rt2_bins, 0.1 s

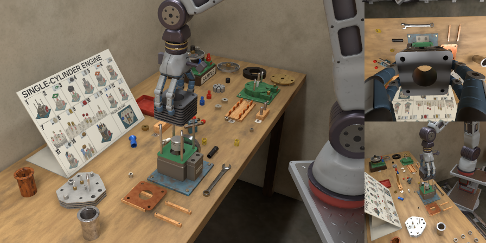R 722 -182 261, 2 0 -100, 54 84 1, 89, tips 18 -54 147, 18 52 147, -18 52 147, -18 -54 147. Base. Camera 752 757 761, -4 -85 -52, -100 5 0

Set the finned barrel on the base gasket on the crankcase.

0 128 127 124 128 128 128 105 128 128 128 128 128 128 128 128 128 128 128 128 128 128 128
